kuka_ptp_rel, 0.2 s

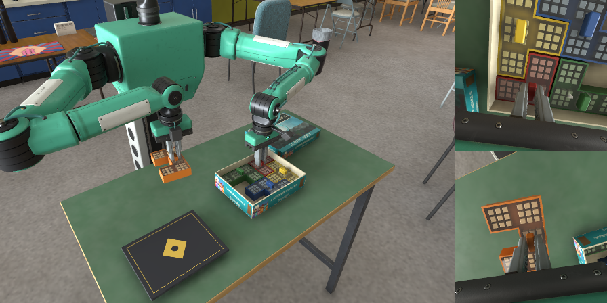R joints 86 44 -85 133 -90 94 100, 405 -146 117, 0 0 -100, 20 98 0, 11. L joints 84 34 -93 109 83 -85 74, 528 108 44, 0 0 -100, -2 -100 0, 11. Torso joints 600. Base. Camera 1099 -500 681, -63 51 -59, 63 78 0

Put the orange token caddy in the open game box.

R: GRIP(0.0)
L: PTP_REL {A1 0.03, A2 -0.07, A3 0.00, A4 -0.18, A5 0.14, A6 -0.11, A7 -0.13}
L: GRIP(0.0)
